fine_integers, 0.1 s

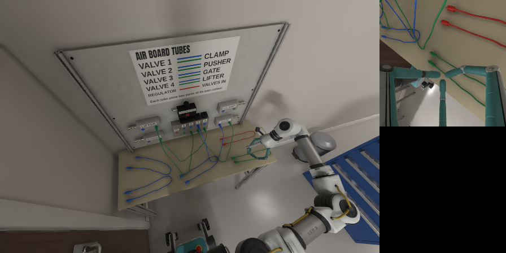R 478 -481 51, 3 45 -89, -5 -89 -45, 12, tips 0 -13 168, 11 6 168, -11 6 167. Base. Head -16 53. Camera 220 -33 862, 57 -16 -80, -28 -96 -1
47815,-48114,5128,-26732,814,-179,1246,0,-1263,16771,1073,648,16778,-1100,640,16736,0,0,0,-2873,9296

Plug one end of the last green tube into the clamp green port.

48144,-45383,5271,-25949,-1579,509,1255,0,-1182,16694,1077,658,16770,-1105,652,16728,4,-5,0,-2876,9313
